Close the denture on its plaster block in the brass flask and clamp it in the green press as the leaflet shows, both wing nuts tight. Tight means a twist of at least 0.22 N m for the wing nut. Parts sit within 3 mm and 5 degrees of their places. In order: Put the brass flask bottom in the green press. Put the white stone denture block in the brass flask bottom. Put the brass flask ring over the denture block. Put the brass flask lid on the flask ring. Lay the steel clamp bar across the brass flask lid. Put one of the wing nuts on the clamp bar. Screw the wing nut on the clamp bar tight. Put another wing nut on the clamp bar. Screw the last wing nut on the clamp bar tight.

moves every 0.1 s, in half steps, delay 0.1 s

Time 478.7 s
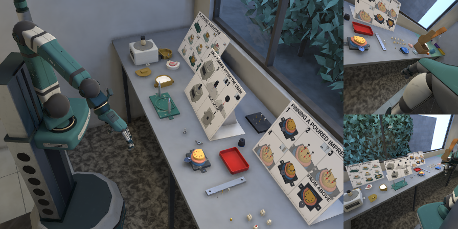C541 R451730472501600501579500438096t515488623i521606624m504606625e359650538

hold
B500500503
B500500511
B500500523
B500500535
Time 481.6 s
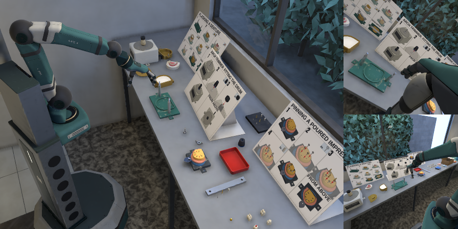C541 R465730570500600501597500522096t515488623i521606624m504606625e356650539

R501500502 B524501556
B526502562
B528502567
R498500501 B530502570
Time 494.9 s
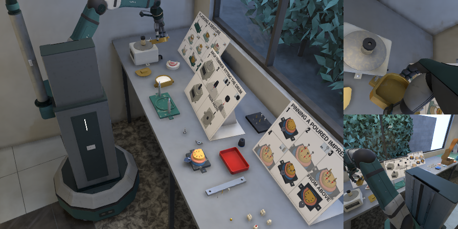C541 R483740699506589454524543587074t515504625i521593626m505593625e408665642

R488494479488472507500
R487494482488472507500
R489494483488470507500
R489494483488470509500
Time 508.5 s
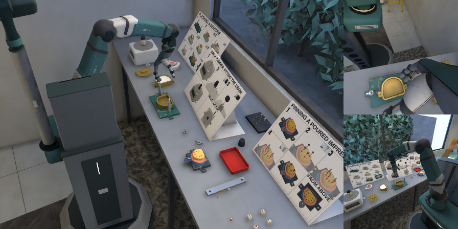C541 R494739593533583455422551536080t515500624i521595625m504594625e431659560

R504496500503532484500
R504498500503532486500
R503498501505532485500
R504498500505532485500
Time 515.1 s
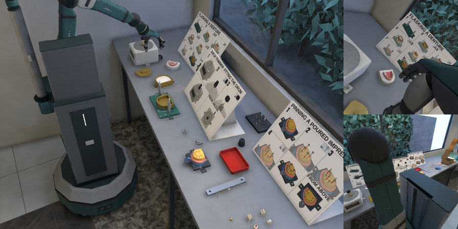C541 R475743675500600500591500542072t515504624i521591625m504591625e380650627

R562522534500498500500t500499500i500501500m500499500
R560526535t500497500i500502500
R557532532m500501500
R554540529
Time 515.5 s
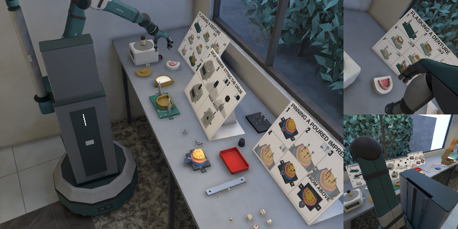C541 R489747682500600500590501543066t515507625i521588626m504589625e393654633

R549548527
R543554522499498498500
R532562518
R523566515
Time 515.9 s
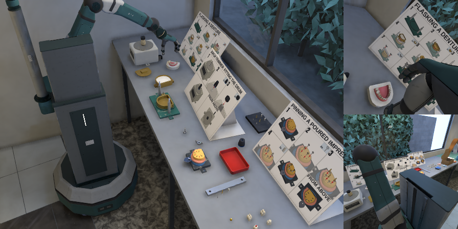C541 R499757688500600499590501544070t515505625i521590626m504589625e406661640

R512556510
R506540504
R503520501
R500506500
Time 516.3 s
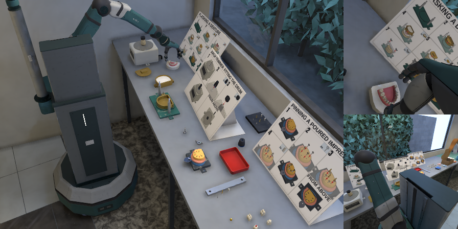C541 R503770691500600499590500544070t515505625i521590626m504589625e413667643

hold
hold
R500504500
R502508499
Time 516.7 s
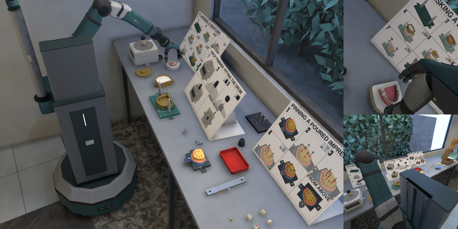C541 R503770691500600500590500544070t515505625i521590626m504589625e413667644

R502514499500502500500
R500516500
R500518500
R500518500500500500500
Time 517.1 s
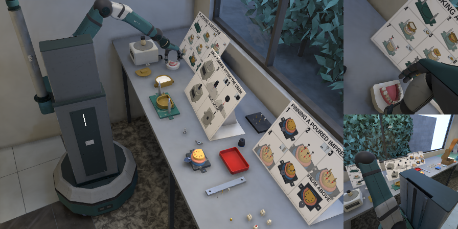C541 R503773691500600500590500544070t515505625i521590626m504589625e415668644

R500514500
R500510500
R500506500
hold
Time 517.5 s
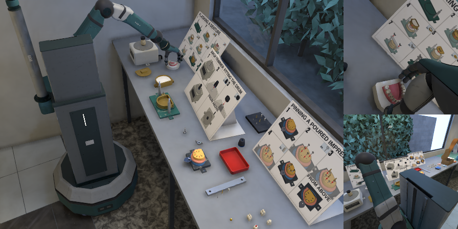C541 R503776691500600500590500544070t515505625i521590626m504589625e416670645

hold
hold
Rt500511500i500489500m500488500
hold
Rt500511500i500489500m500488500
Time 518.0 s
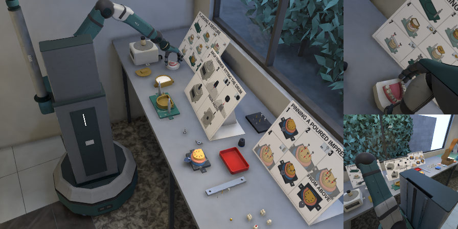C541 R503777691500600500590500544066t515507625i521587626m504587625e416670645

Rt500509500i500504500
Rt500501500i500499500m500499500
Rt501507499i500493499m500498499
Rt501514497i500487498m500495498
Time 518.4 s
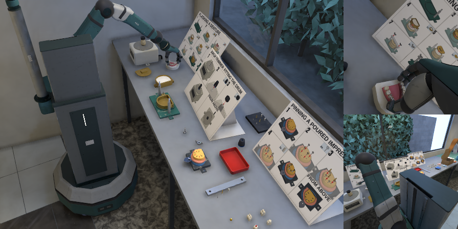C541 R503776691500600500590500544050t515515625i521582626m504578626e416670645

Rt501517497i499489498m500493498
Rt501519497i499489499m501490498
Rm501489498
Rm501488498
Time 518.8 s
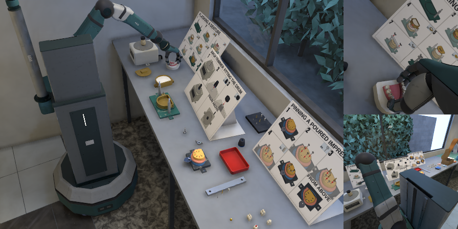C541 R503777691500600500590500544044t516517624i522575625m503578625e416670645

Ri499497500m502486497
hold
R500498500
R500494500
R500490500t499516496i499498499
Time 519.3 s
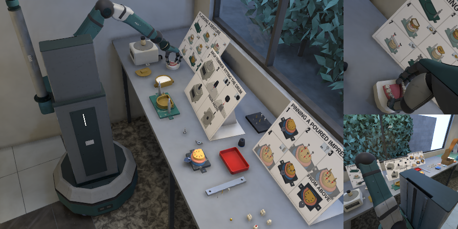C541 R503776691500600500590500544041t516519624i522570625m503579626e416670645

R502488499t498511498i499502500m501488497
R502488499t498510498
R500490500t499511498i499501500
R498488501t499513498i499499500m502487497
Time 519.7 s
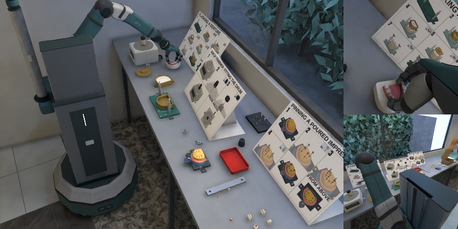C541 R503775691500600500590500544041t516519624i522570625m503579626e415669644

R500488500t499515497
R500488500t499516496i499498499m502486496
R500490500
R500492500t500516497
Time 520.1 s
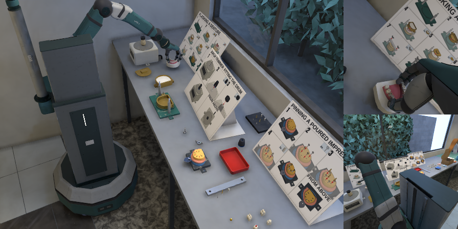C541 R503772691500600500590500544041t515519624i521570625m503579626e414668644

hold
hold
hold
R499488498
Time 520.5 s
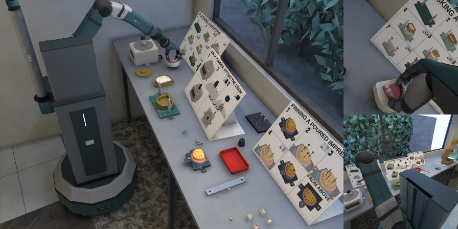C541 R503772691500600500590500544038t515520624i521568624m504579626e414668644

R499474496501502497500
R496458491503504497500t499514497i500502501
R495444487503504497500
R492442479504506499500
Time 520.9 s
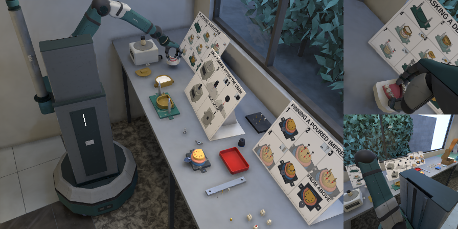C541 R503766690501600501591498542038t515520624i521568624m504579626e411666642

R491448469504508499500
R493454460503510501500
R494460451501510502500
R496466444501512502500
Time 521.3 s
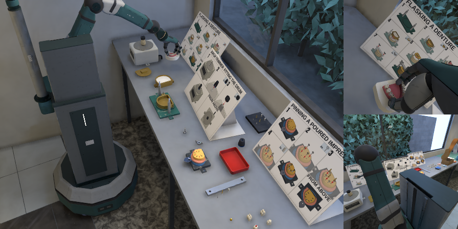C541 R501755684502600504593496537038t515520624i521568624m504579626e405660637

R497472441503512501500
R498476439502512499500
R498480439500512500500
R500482438501512502500
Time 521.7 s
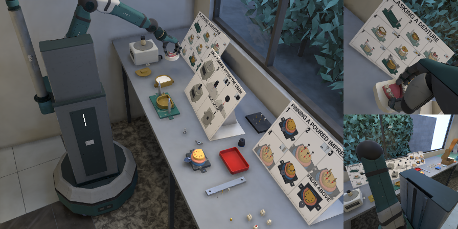C541 R501749672503600505596496528038t515520624i521568624m504579626e399656632

R499484436501514502500
R499488434500514500500
R499490434500512500500
R499494434500514500500
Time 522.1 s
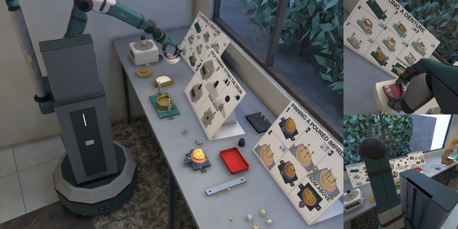C541 R500746658503600505598497518038t515520624i521568624m504579626e395654628

R501494434500514500500
R499494434500514500500
R498498439500512500500
R501498451500510500500
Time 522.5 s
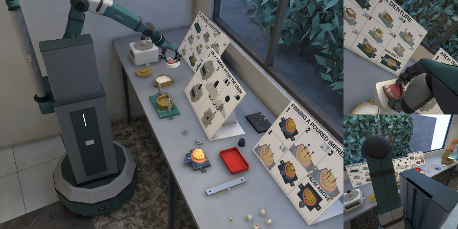C541 R500745645503600506600497508038t515520624i521568624m504579626e393653624

R502496465498506501500
R499498481
R499498492
hold
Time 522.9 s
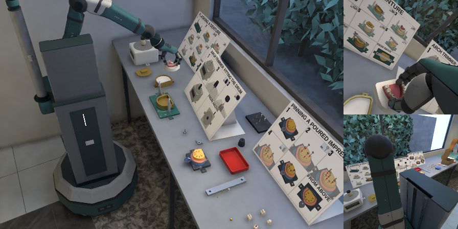C541 R500745637503600505600497503038t515520624i521568624m504579626e392653623

hold
B500500499
B502500492
B506500479
R500498500500502500500 B511500465
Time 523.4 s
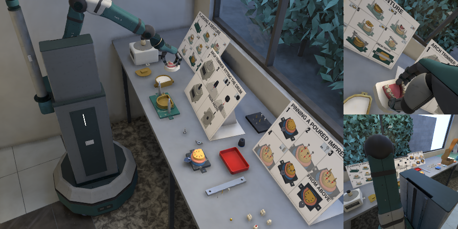C541 R500745636503600505600497503038t515520624i521568624m504579626e392653623

B515499452
R500500500 B518499441
B520499434
R500498500 B521499429
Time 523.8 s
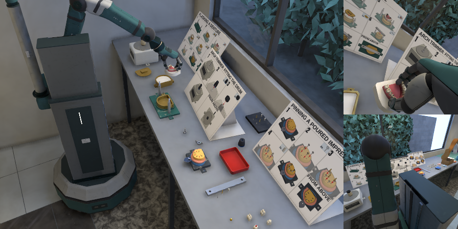C541 R501745624504600505599497488038t515520624i521568624m504579626e392653625

R500498500 B522499427
R499498498 B521499429
B520499434
B517499442
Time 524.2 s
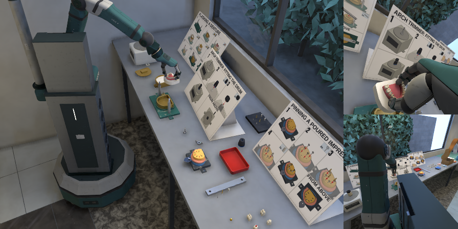C541 R500745604505600504594497467038t515521624i522568624m504579626e393653629

B514499453
B511499467
R500498500 B506500481
R501498502
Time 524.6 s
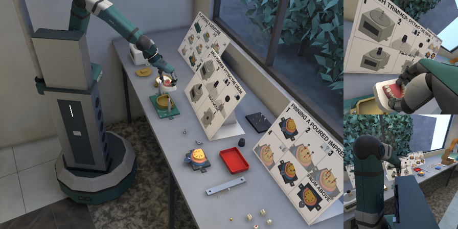C541 R496745591505600503588497453038t515521624i522568624m504579626e395653632

R500500500
hold
R501498502i499503500m501485495
hold
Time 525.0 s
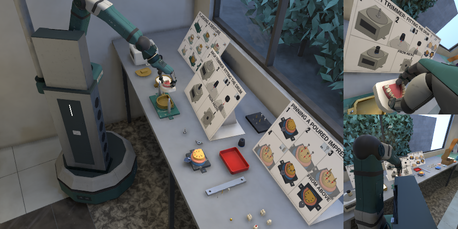C541 R496745590505600503588497453038t515521624i522568624m504579626e395653632

R500498500500500500500
hold
hold
hold
R494504502502502499500
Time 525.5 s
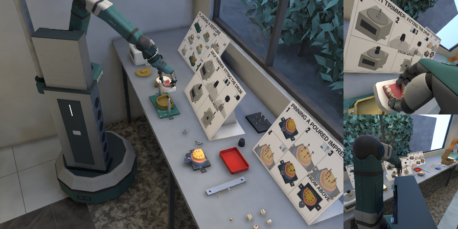C541 R496745590505600503588497453038t515521624i521568624m503579626e395653632

R491512505
R486522508504504499500
R484532508503506497500
R487538505
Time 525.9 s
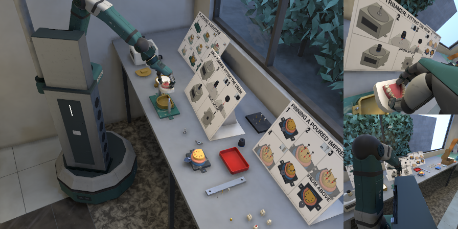C541 R494748592506600505587497450038t515521624i521568624m503579626e394653632

R493542503502502499500
R496544501
R496544501
R496542501
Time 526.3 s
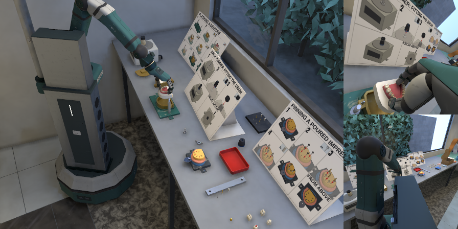C541 R492758592507600506586497449038t515521624i521568624m503579626e397654631

R499540503
R499530503
R498520501
R499508498
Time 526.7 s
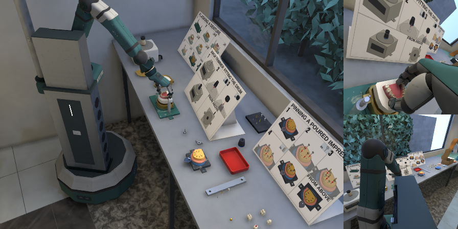C541 R492766593507600506586497449038t515521624i521568624m503579626e402656629

hold
R500498500t498513498i499502501
hold
hold
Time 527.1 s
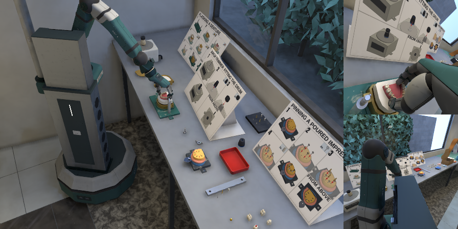C541 R492767592507600506586497449038t514521624i521568624m503579626e402656628

R500502500m502486496
R500504500i500503500m502488496
R500504500t499512498m502488497
R500504500t500511498
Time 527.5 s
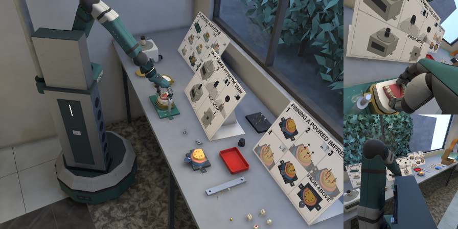C541 R492767592507600506586497449038t514521624i521568624m503580626e403656628

R500506500m501484496
R500506500t500512497i499502501m501483495
R500506500
R500506500
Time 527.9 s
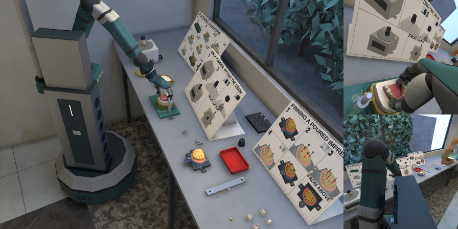C541 R492769592507600506586497449038t514521624i521568625m503580626e404657628

R500504500m502485496
R500504500
R500504500
R500506500
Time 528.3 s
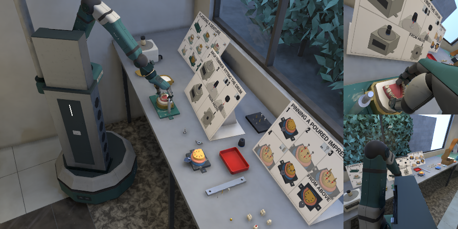C541 R492770592507600506586497449038t514521624i521568625m503580626e404657627

R500506500
R500504500
R500504500
R500506500
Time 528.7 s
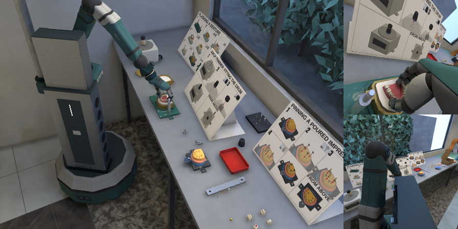C541 R492771592507600506586497449038t514521624i521568625m503580626e405657627

R500506500
R500506500
R500506500
R500498500
